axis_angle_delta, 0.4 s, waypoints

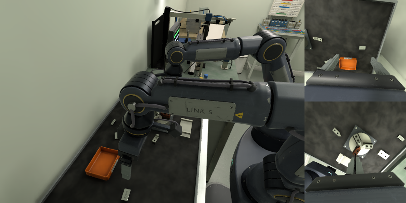R 495 97 1083, 0 0 -100, 81 -59 0, 4. L 445 413 1118, 10 3 -99, -28 96 0, 100. Base. Camera 260 633 1530, 41 -68 -60, -85 -53 3

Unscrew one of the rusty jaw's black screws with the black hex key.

right position: 0.0 0.0 -0.4; rotation: 0.00 0.00 1.00 34.3; gripper: 0.0
left position: 0.0 0.0 0.0; rotation: -0.62 0.44 -0.65 0.2
base: 0.0 0.0 0.0
